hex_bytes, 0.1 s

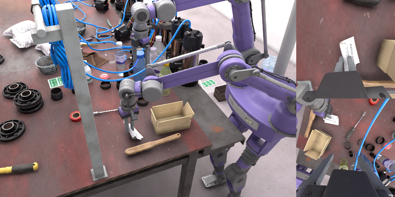R -32 689 1038, -1 100 0, -67 0 74, 76. L -83 926 836, 0 100 0, 90 0 43, 13. Camera 972, 0 66 75, 100 0 0

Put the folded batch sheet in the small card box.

8008008008008008000D17F781377A802800773D6F
